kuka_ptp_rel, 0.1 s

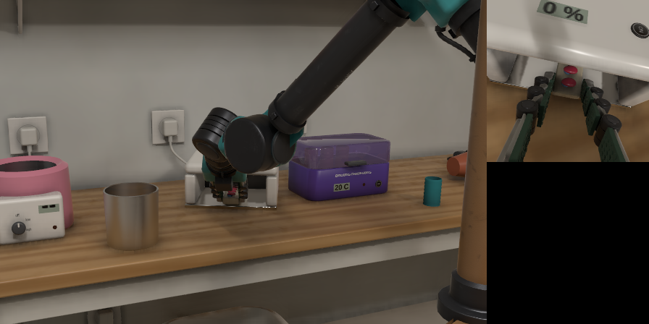R joints -69 41 134 -43 62 63, 634 653 36, 73 23 -64, 31 -95 0, 35. Camera -490 158 389, 90 37 -22, 38 -92 1

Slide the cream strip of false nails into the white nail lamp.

PTP_REL {A1 0.30, A2 0.38, A3 -0.13, A4 0.12, A5 -0.21, A6 -0.25}
GRIP(28.9)
